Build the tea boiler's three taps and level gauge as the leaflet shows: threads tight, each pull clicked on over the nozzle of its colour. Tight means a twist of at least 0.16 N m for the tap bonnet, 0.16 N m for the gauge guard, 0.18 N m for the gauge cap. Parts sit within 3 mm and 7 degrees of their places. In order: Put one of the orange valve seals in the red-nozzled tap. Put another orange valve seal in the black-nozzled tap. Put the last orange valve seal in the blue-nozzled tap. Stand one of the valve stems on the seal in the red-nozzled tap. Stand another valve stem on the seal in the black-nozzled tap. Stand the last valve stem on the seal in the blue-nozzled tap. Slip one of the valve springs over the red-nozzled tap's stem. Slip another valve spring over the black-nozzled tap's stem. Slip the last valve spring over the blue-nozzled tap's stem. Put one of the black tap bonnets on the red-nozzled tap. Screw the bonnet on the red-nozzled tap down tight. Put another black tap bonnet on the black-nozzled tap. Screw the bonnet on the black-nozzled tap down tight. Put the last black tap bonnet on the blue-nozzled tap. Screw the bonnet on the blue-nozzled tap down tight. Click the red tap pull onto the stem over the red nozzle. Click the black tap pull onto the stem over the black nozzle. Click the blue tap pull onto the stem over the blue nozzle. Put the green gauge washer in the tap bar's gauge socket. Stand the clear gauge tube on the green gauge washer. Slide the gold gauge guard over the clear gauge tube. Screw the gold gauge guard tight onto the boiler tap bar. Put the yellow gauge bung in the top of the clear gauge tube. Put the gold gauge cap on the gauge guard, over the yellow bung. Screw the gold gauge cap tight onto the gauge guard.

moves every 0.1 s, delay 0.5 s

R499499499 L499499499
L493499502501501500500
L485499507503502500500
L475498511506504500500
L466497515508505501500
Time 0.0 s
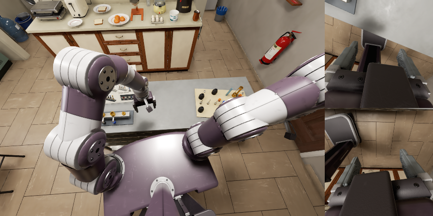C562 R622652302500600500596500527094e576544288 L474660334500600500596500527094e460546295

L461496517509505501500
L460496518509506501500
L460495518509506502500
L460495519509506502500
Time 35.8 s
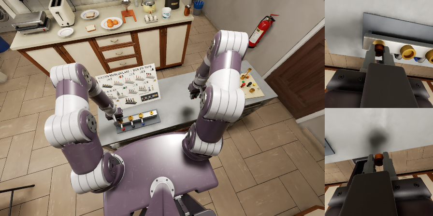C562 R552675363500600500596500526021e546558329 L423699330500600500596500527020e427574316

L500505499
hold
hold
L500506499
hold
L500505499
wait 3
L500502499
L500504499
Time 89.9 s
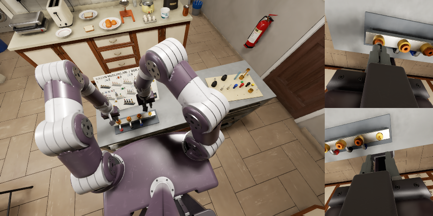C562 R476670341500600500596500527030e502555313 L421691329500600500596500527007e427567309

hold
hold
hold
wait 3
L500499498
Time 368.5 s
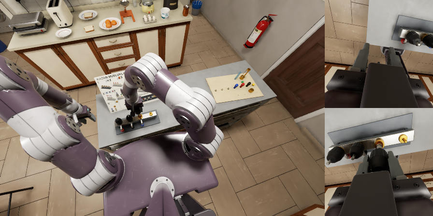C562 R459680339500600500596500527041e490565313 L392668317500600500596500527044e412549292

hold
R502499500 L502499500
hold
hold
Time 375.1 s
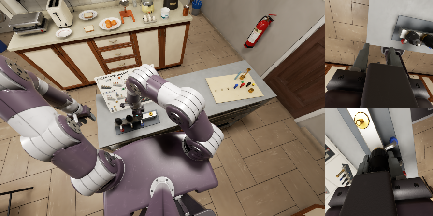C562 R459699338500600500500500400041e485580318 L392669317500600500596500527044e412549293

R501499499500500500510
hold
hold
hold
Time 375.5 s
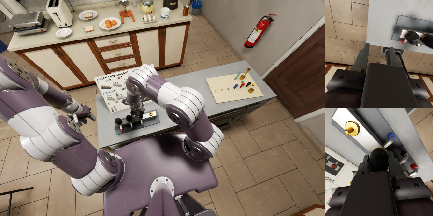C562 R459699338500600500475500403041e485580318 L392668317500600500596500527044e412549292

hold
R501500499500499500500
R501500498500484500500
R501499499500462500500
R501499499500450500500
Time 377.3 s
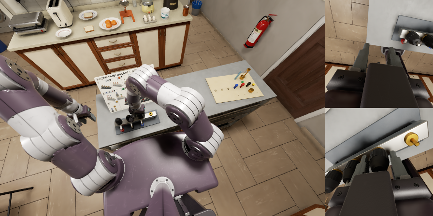C562 R459699338500600500600500509051e485580318 L392668317500600500596500527044e412549293

R501500499500446500500
R501500499500446500500
R501499499500447500500
R501499499500447500500
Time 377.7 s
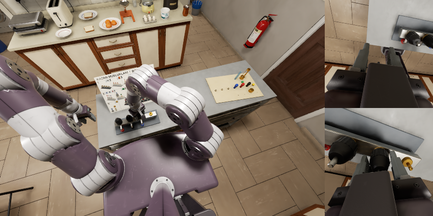C562 R459699338500600500562500579051e485580318 L392668317500600500596500527044e412549293

R501499499500447501500
R501499500500447501500
R502499500500447500500
R502499499500447500500
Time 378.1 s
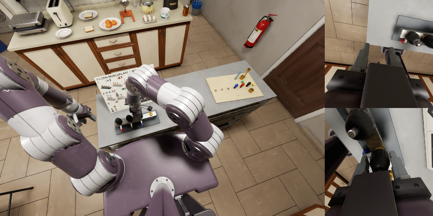C562 R459699338500600500485500599051e485580318 L392668317500600500596500527044e412549293

R501499499500446500500
R501499499500447500500
R501499499500463501500
R501500499500485501500
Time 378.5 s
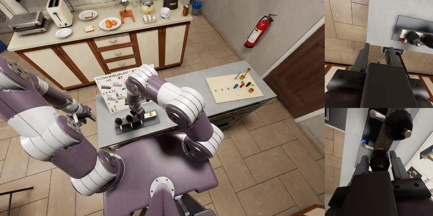C562 R459699338500600500418500557051e485580318 L392668317500600500596500527044e412549293

hold
R501499500
R501499500500500500497
hold
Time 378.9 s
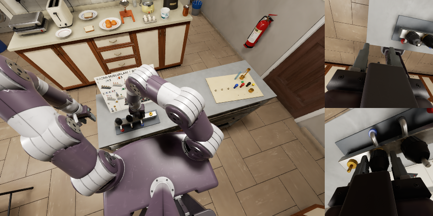C562 R459699338501600499402501480051e484580318 L392668317500600500596500527044e412549293

R501499499500500500497
hold
R501499499501500500497
hold
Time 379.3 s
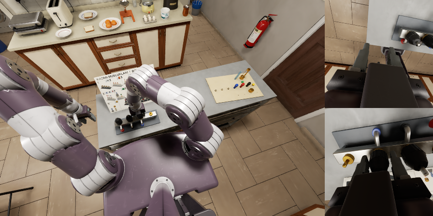C562 R459699338500600499406500467051e485580318 L392668317500600500596500527044e412549293

R501499499500500500497
hold
hold
hold
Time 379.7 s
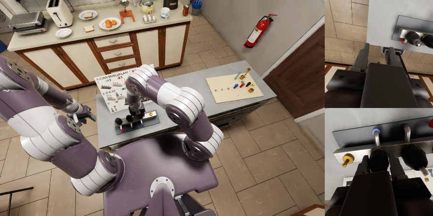C562 R459699338500600499406500466045e485580318 L392668317500600500596500527044e412549293

R501499499500505500497
R501500499500521500500
R501501499500535500500
R501501499500540500500
R501501499500541500500
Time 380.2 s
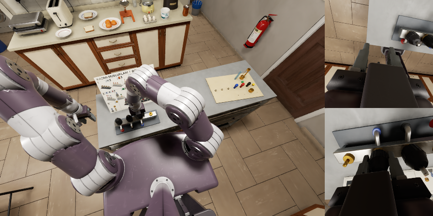C562 R459699338500600500406500466042e484580318 L392668317500600500596500527044e412549292

R501501499500541500500
R501501499500541500500
R502501499500541500500
R502500499500541500500
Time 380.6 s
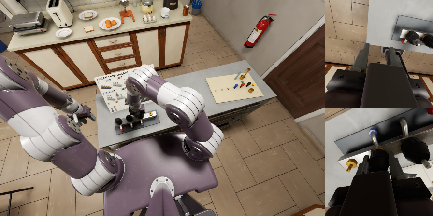C562 R459699338500600500400500495042e484580318 L392668317500600500596500527044e412549293

R502500499500542500500
R502501499500541500500
R502501498500541500500
R502501498500541500500
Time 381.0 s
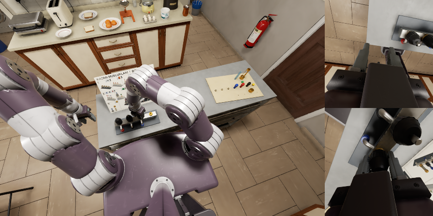C562 R459699338500600500416500554042e484580318 L392668318500600500596500527044e412549293

R502500498500541500500
R503501498500541500500
R503501498500540500500
R503501497500541500500
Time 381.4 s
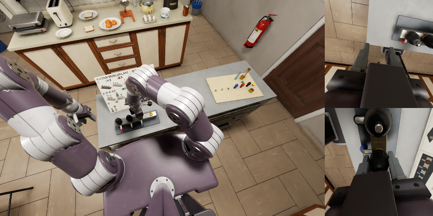C562 R459699338500600500463500593042e485580318 L392668317500600500596500527044e412549293

R502501497500541500500
R502501497500540499500
R502501497499541500500
R502500497499541500500
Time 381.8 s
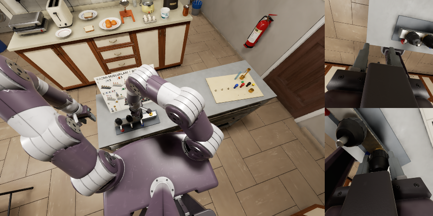C562 R459699338500600500525500597042e485580318 L392669317500600500596500527044e412549292

R502501497500541500500
R502501497500541500500
R502501496499540500500
R501501496499540500500
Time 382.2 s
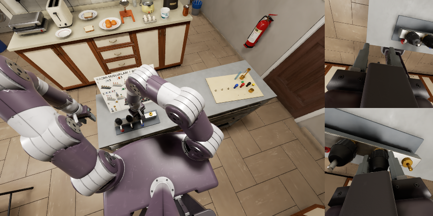C562 R459699338500600500576500564042e484580317 L392668317500600500596500527044e412549292

R501500496499540500500
R501501497500541500500
R501501497500541500500
R501500497500541500500
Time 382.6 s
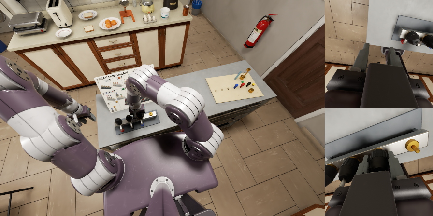C562 R459699339500600501600500507042e484580317 L392668317500600500596500527044e412549292

R500501497499541500500
R500501497499540501500
R500500497500540500500
R500500497500541500500
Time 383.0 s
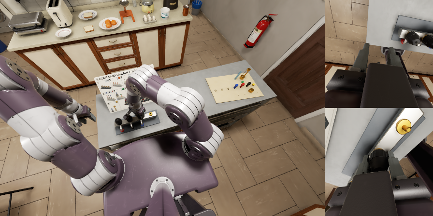C562 R459699338500600500585500448042e484580317 L392668317500600500596500527044e412549292

R500501497500541500500
R500501498500535500500
R500501498500520500500
hold
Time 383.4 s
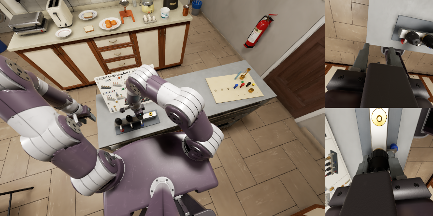C562 R459699338500600500539500408042e484580318 L392668317500600500596500527044e412549292

hold
R501499499500500500509
hold
hold
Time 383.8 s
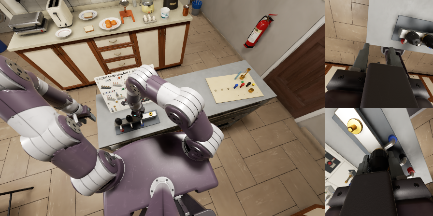C562 R459699338501600500481500402042e484580318 L392668317500600500596500527044e412549292

hold
R500500499500499501500
R500500499500483501500
R501499499500461501500
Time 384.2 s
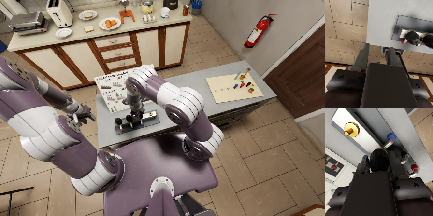C562 R459699338501600500475500403051e484580318 L392668317500600500596500527044e412549292

R501499499500450501500
R501499499500447500500
R501499500500446500500
R501499500500446500500
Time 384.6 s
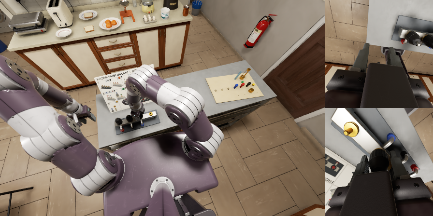C562 R459699338500600500475500403051e484580318 L392668317500600500596500527044e412549293

R501500499500447500500
R501500499500447500500
R501499499500447501500
R501499499500447501500
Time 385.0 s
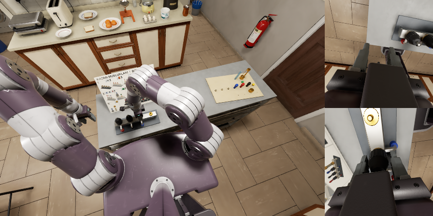C562 R459700338500600500542500409051e484580318 L392668317500600500596500527044e412549293

R501499500500446500500
R501499500500446500500
R501499499500447500500
R501499499501447500500
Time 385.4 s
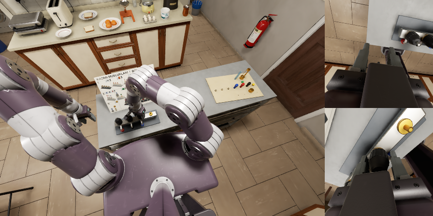C562 R459700338500600500595500469051e484580318 L392668317500600500596500527044e412549293

R501499500501446501500
R502499500500446500500
R502499499500447500500
R501499499500447500500
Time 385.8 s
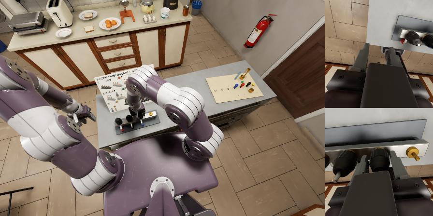C562 R459700338500600499588500548051e484580318 L392668317500600500596500527044e412549293

R501499499500447500500
R501500500500447500500
R501500500500446501500
R501499500501447501500
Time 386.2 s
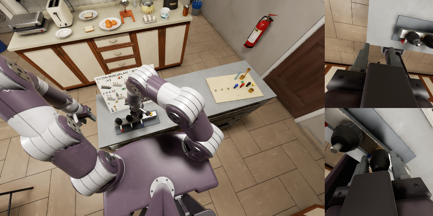C562 R459699338500600500525500597051e485580318 L392668317500600500596500527044e412549293

R501498499501447500500
R501499499500447500500
R501499499500447500500
R501499499500448501500
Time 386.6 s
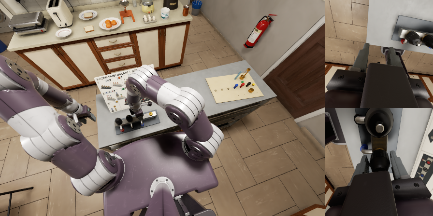C562 R459700338500600499447501585051e485581318 L392668317500600500596500527044e412549293

R501499499500463501500
R502500500500484500500
hold
hold
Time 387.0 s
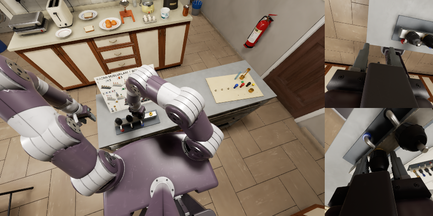C562 R459699338500600499402500519051e484580318 L392668317500600500596500527044e412549293

R501499499501501500497
hold
R501499499500500501497
hold
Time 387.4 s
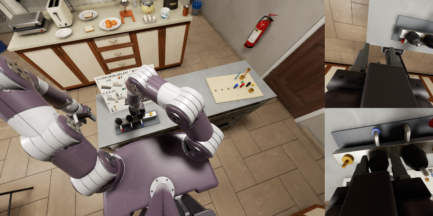C562 R459700338500600499406500466051e485580318 L392668317500600500596500527044e412549293

R501499500500500500497
hold
R500499499500500500497
hold
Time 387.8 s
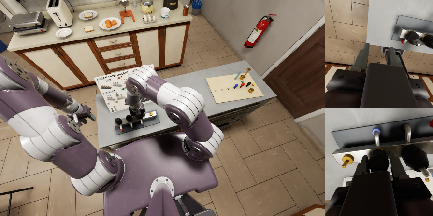C562 R459700338500600500406500467048e484580318 L392668317500600500596500527044e412549293

hold
R500499499500500500497
hold
hold
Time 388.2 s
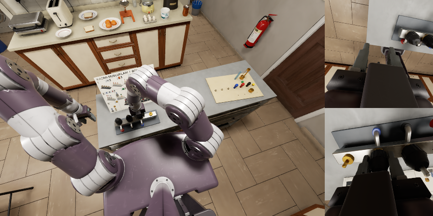C562 R459700338500600500406500467042e484580318 L392668317500600500596500527044e412549293

R500499499500505501500
R500500499500521501500
R500500499500535500500
R500501499500540500500
R501501499500541500500
R501501499500541500500
R501500499500542500500
R501500499500542500500
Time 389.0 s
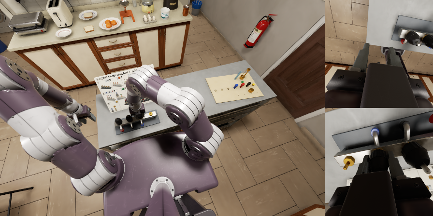C562 R459700338500600500402500480042e484580318 L392668317500600500596500527044e412549292

R501501499500541500500
R501501499500541500500
R501500499500541500500
R501500499499541500500
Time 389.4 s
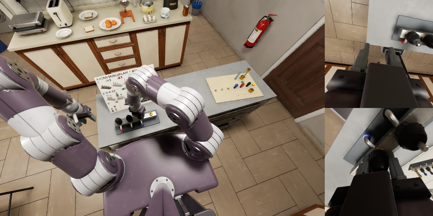C562 R459700338500600500408500539042e484581318 L392668318500600500596500527044e412549293

R501500498499541500500
R502501498500541500500
R502500498500541500500
R502500498500541500500
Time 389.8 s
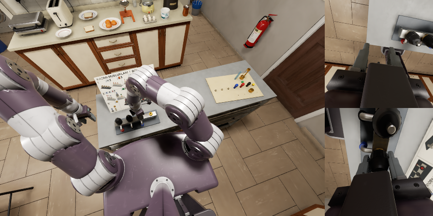C562 R459700339500600500449500586042e484581318 L392668318500600500596500527044e412549293

R502501498500541500500
R502501498499541500500
R501500498499540500500
R501500497500541500500
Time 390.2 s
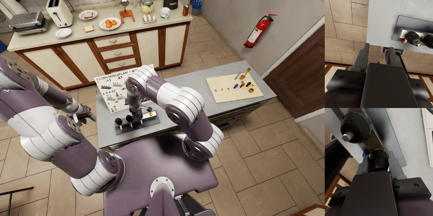C562 R459700338500600500509500600042e484581318 L392668317500600500596500527044e412549292

R501501497500541500500
R501501497499541501500
R501500497499540501500
R501500497499541500500
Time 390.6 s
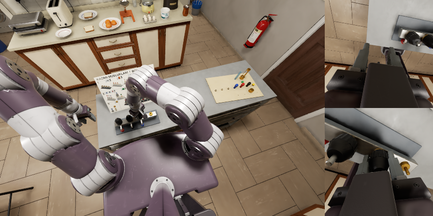C562 R459700339500600500566500575042e484581318 L392668317500600500596500527044e412549292

R501500497499541500500
R501501497500541500500
R501501497500541500500
R500501497499540500500
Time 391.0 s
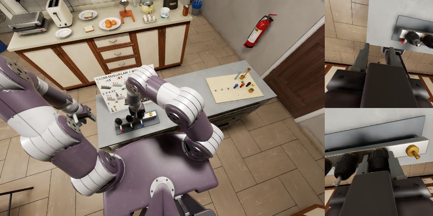C562 R459700338500600500597500523042e484581318 L392668317500600500596500527044e412549292

R500500498499540500500
R500500498499541500500
R500501498500541501500
R500501498500541501500
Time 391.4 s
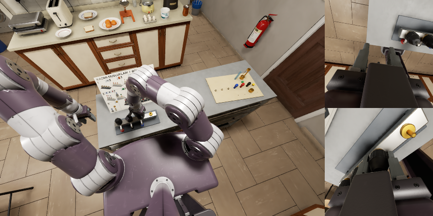C562 R459700338500600500592500462042e484581318 L392668317500600500596500527044e412549292

R500500498499541500500
R500500498499541500500
R500500498500536500500
R500500498500520500500
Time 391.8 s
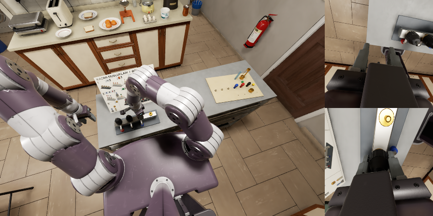C562 R459700338500600500553500415042e484581318 L392668317500600500596500527044e412549292

hold
hold
R501499499500500500509
hold
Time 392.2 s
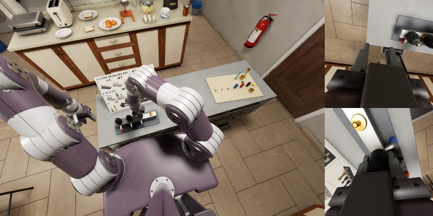C562 R459700338500600500493500400042e484581318 L392668317500600500596500527044e412549292

hold
hold
R501500499500499501500
R501500499500483501500
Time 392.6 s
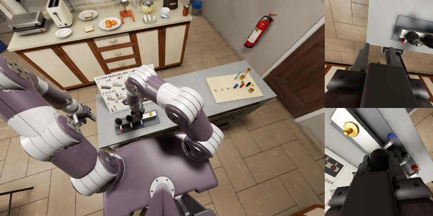C562 R459700338500600500475500403042e484581318 L392668317500600500596500527044e412549292

R501499499500461501500
R501499499500450500500
R501499499500447500500
R501499500500446500500
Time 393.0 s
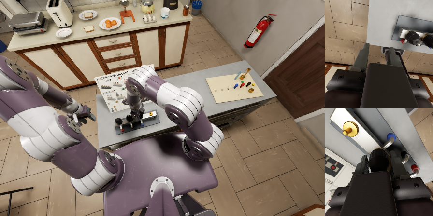C562 R459700338500600500475500403051e484581318 L392668317500600500596500527044e412549293

R501499500500447500500
R501499499500447501500
R501499499500446501500
R501499500500446500500
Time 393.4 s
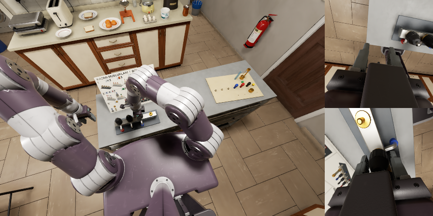C562 R459700338500600500523500403051e484581318 L392668317500600500596500527044e412549293

R501499500501447500500
R501499499501447500500
R501499499500447500500
R501499499500447500500
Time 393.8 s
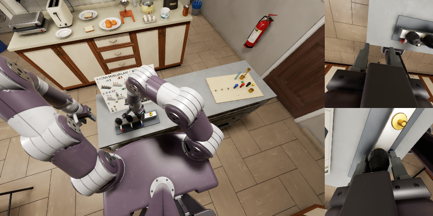C562 R459700338500600500587500450051e484581318 L392668317500600500596500527044e412549293

R502500500500446500500
R502500500500447500500
R501499499500447500500
R501499499501446501500
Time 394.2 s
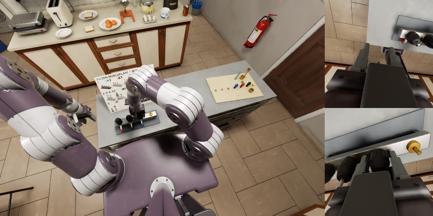C562 R459700338500600500596500529051e484581318 L392668317500600500596500527044e412549293

R501499499501447501500
R501499499500447500500
R501499499500447500500
R501499500501447500500
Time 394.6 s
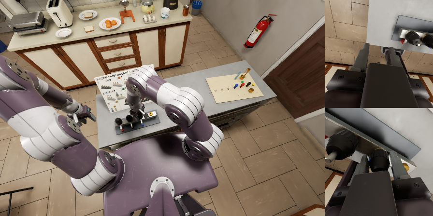C562 R459700338500600500545501589051e484581318 L392668317500600500596500527044e412549293

R501499500501446500500
R501499499500446500500
R501499499500447500500
R501499500500447501500
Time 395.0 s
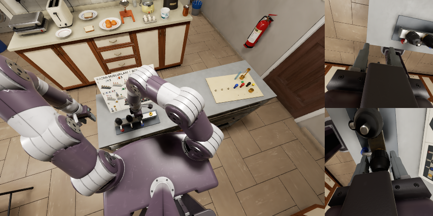C562 R459700338499600500465500594051e484581318 L392668317500600500596500527044e412549293

R501499500500448501500
R501499499501463500500
R501500499501485500500
R501500499500497501500
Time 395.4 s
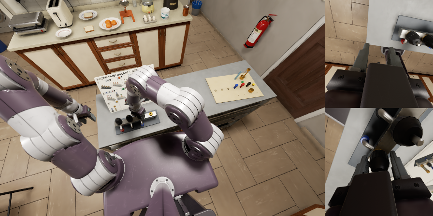C562 R459700338500600500408500539051e484581318 L392668317500600500596500527044e412549293

hold
R502499500500500500500
R502499500500500500497
R501499499
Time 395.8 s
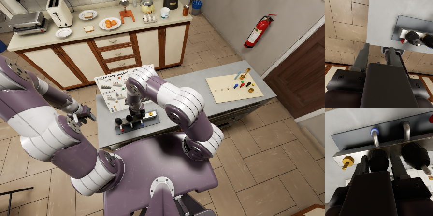C562 R459700338500600500405500469051e484581318 L392668317500600500596500527044e412549292

R501499499500500500497
hold
R501499499500500500497
hold
